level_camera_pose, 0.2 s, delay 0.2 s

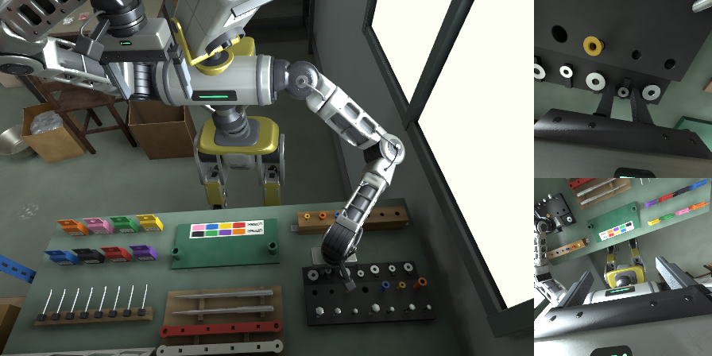R -228 337 456, 0 100 0, -100 0 7, 110. L 125 859 293, 0 100 1, -100 0 -5, 28. Base. Camera 881, -5 81 59, 100 6 0
R443584364500600500400500507110 L531715323500600501400500495028 B500500500

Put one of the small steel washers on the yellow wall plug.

L531714323500600501400500495000
